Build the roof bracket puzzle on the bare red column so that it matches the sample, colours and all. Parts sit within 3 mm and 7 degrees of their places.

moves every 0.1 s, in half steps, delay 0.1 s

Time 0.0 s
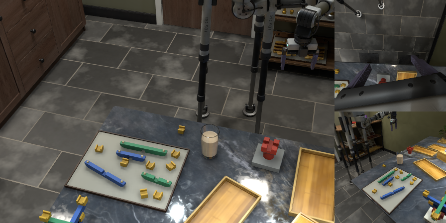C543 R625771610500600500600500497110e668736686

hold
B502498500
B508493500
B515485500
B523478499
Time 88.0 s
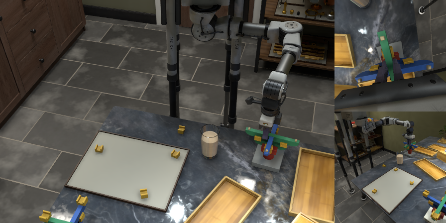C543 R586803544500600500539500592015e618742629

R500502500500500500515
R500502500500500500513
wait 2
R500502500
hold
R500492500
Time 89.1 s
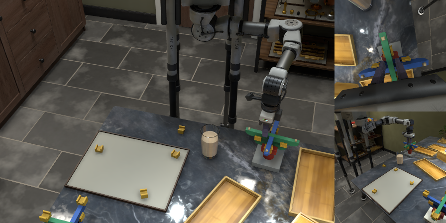C543 R585795545500600500539500592036e618738630

R445464542500498500500
R426490553
R418508560e503504510
R415518561503498501500e502510504
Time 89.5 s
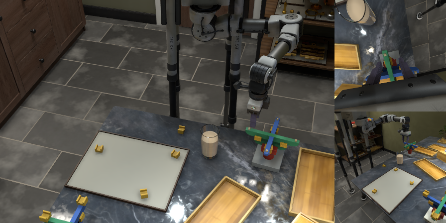C543 R573791554500600499538501593046e619735632

R410524561
R407524559501498502500
R409524555
R409526551500498500500
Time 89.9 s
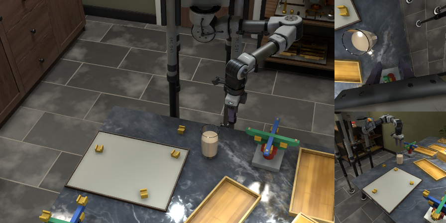C543 R554796567500600500536500593046e618737631

R405530546
R403530543
R403532538501498502500
R403534534
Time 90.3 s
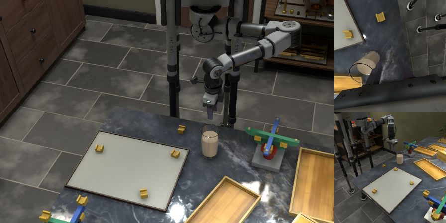C543 R534802576501600500536500593046e614737621

R404536531e449522414
R407540529501498502500
R413546531
R428552526
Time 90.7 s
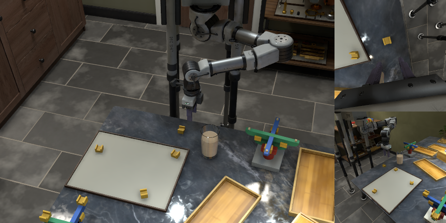C543 R514810583500600500534500594046e603741602

R451554518
R475548508
R490536503
R498520501
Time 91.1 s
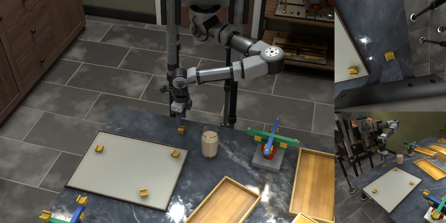C543 R505821586500600500534500594046e594747592

hold
hold
R500500500
hold
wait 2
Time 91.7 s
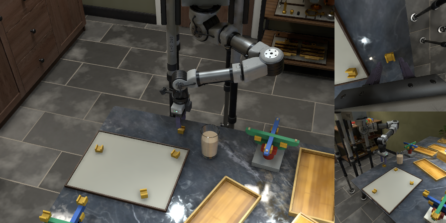C543 R504823586500600500534500594046e593748591

R502512499500496500500
R501526497500494500500
R500540500
R499544503500498500461
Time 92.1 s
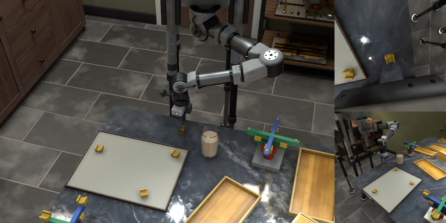C543 R505826586500600500532500595046e593750591

R499538503
R500524500
R500512500
hold
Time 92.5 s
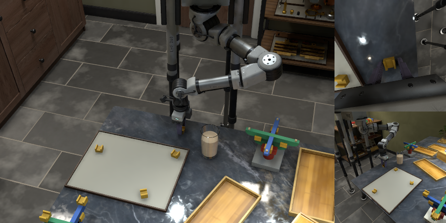C543 R505833586500600500531500595033e593754591

hold
R500500500500500500490
R500500500500500500490
R500498500500500500490
R499490498
R499476498e501494502
R499456498
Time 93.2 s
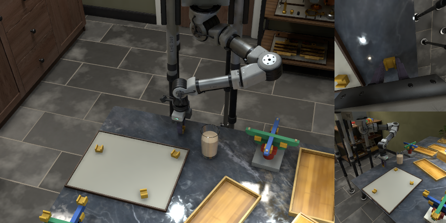C543 R504833586500600500531500595030e592753591

R502446499
R502456499
R500474500
hold
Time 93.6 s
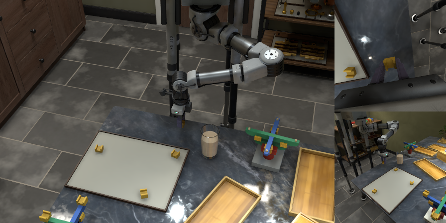C543 R505823586500600500531500595030e594749592

hold
hold
R508484498
R518466495
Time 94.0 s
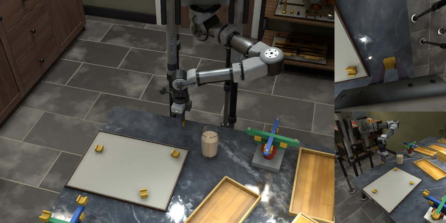C543 R505822586500600500531500595030e594747592

R545450486500502500500
R570444475
R587442469500502500500e567470583
R595446467e563478589
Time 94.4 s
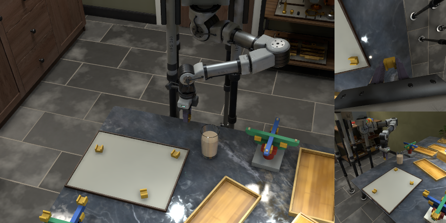C543 R516811582500600500532500595030e605740605

R599452465500502500500
R601458464
R600462463501502497500
R599462461501502497500
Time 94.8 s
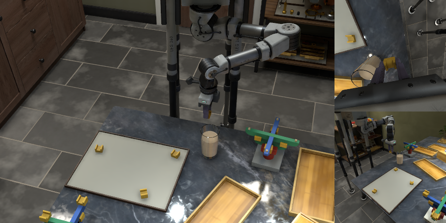C543 R534802576499600500533501594030e614737620

R598464459
R596466455500502500500
R595470454
R594474452499502498500
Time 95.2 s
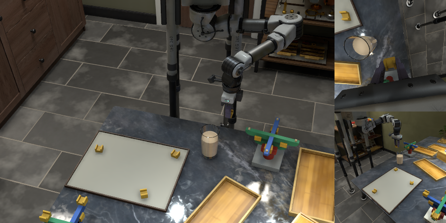C543 R555794567499600500535500594030e618735632

R595478449499502498500
R597480444
R596480442500502500500
R595480440
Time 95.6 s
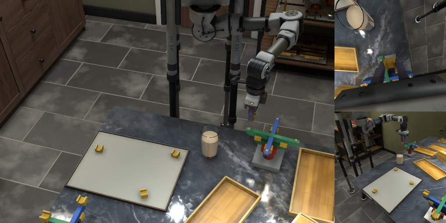C543 R576789557499600500536500593030e619734636

R596486438499502498500
R596494438499502498500
R593504439499502498500
R585514443499502498500
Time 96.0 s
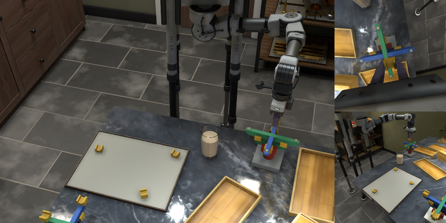C543 R599785542499600501538500593030e617734629

R566528453
R544540468
R521538485
R506524495
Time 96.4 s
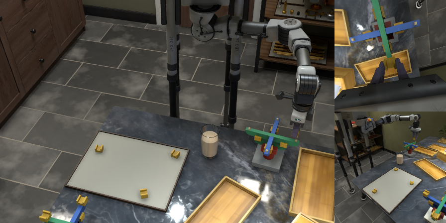C543 R612791534499600501538500592030e616737624

R499512498
hold
hold
hold
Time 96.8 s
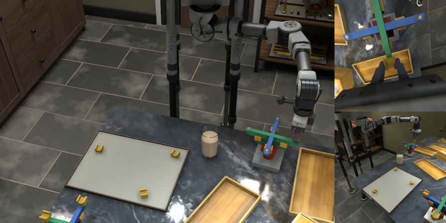C543 R612794534500600500538500592030e616739624

hold
R499504498
R499510498500502500500
R499512498
R500512500
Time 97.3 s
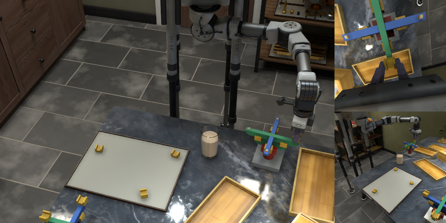C543 R612796534500600500539500592030e616740623

R500508500
R502506499
hold
hold
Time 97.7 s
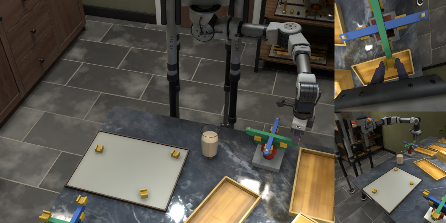C543 R612797533500600500539500592030e616740623

hold
R500500500500500500515
R500500500500500500513
hold
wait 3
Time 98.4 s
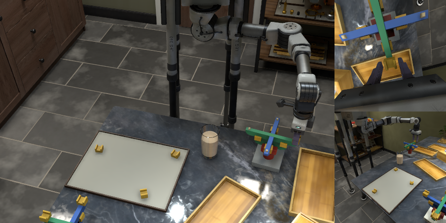C543 R612797533500600500539500592043e616740623

R500492500
R500476500
R485460497500498500503e496488497
R462450492500496500500
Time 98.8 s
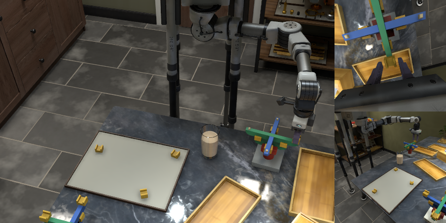C543 R612794533500600500539500592043e616739623

R435456486500494500500
R410470481500490500500
R396490477500488500500
R392504474500488500500
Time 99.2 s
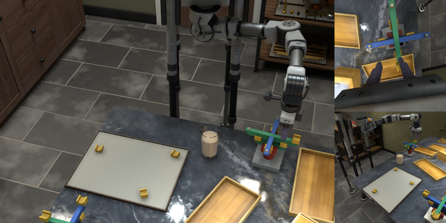C543 R594786529500600500532500595046e612735617

R392512474500488500500
R392514472500488500500
R391514475500488500500
R393514480500488500500
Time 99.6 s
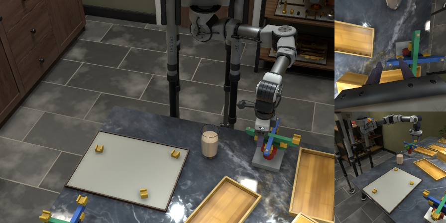C543 R571789523500600500524500597046e606735606

R394514482498488501500
R393516478498488501500
R393520476501488502500
R395520475501488502500
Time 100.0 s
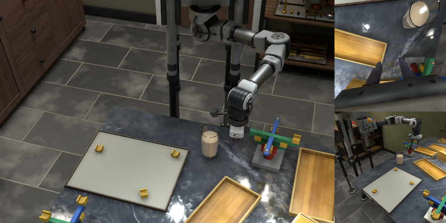C543 R551791519500600500516500599046e599736598

R395522475500488500500
R396524477498488501500
R395526479498488501500
R395526479500488500500
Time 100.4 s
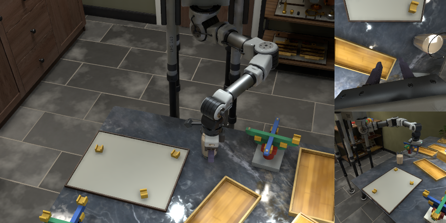C543 R528796514500600500507500600046e586737586

R393526476500488500500
R395526475498488501500
R397528474498486501500
R397526474500486500500
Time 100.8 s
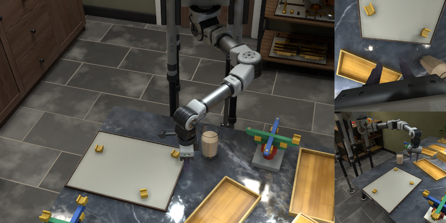C543 R506802509500600500497500600046e569740576

R395528475500488500500
R395530475498488501500
R398536476497488499500
R403542477497488499500
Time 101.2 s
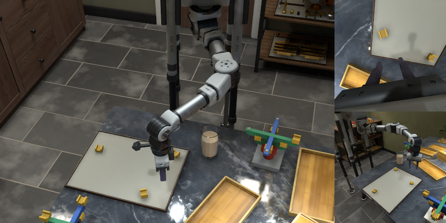C543 R481809503500600500486500599046e542746569

R421548482498492501500
R447554484498494501500
R470548490
R487534496
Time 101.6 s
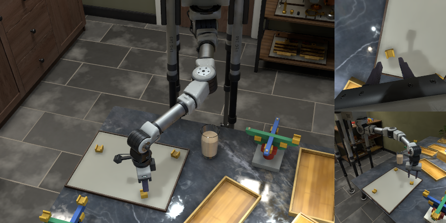C543 R469819500500600500481500598046e528751568

R496520497
hold
hold
hold
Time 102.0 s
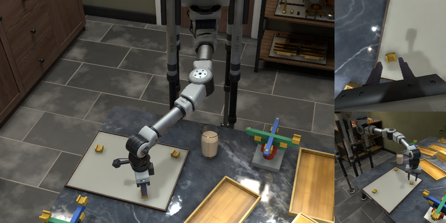C543 R468823499500600499482501598046e525753569

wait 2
R499508503
R500520504
R500532504
R499538503500500500461
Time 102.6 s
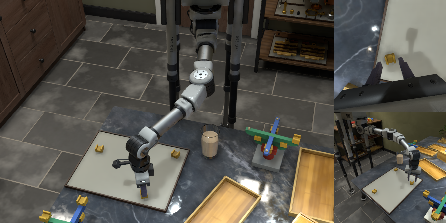C543 R468825500500600499482501598046e525754569

R498532501
R498520501
hold
R500502500
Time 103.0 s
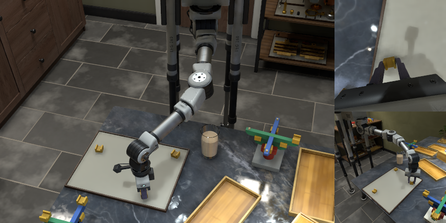C543 R467831500500600499482501598030e524757569

hold
R500502500500500500490
R500502500500500500490
R500496500502500499490
R500488500
R500474500
R500458500
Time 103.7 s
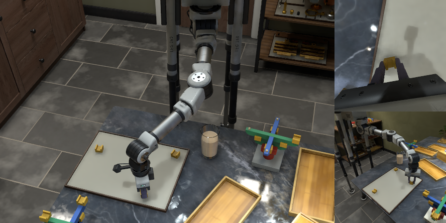C543 R467830500500600500482500598029e524757569

R499456498
R500470500
R500486500
R500494500
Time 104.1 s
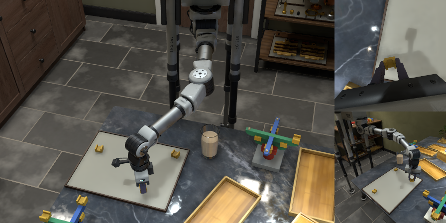C543 R467822500500600500482500598029e525753569

hold
hold
hold
R505486502500496500500
R514470506500492500500
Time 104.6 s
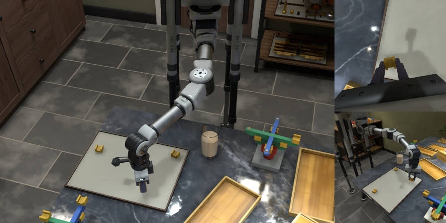C543 R467821500500600500482500598029e525753569

R539456518500486500500
R561450532500482500500
R580450538501480502500
R588456541501480502500e612478513
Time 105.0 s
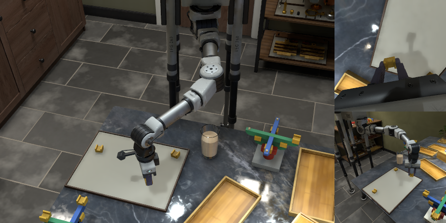C543 R475813504500600499472501596029e538747568

R592462543502480499500
R593464547502480499500
R596466548502480499500
R595468546503480501500
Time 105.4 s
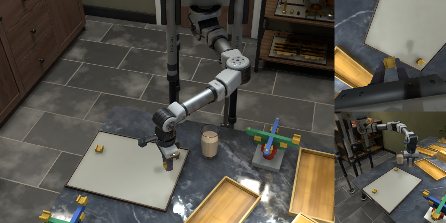C543 R494805513500600499459501591029e561742573

R594470544503480501500
R596472543502480499500
R598474542502480499500
R598474542500480500500
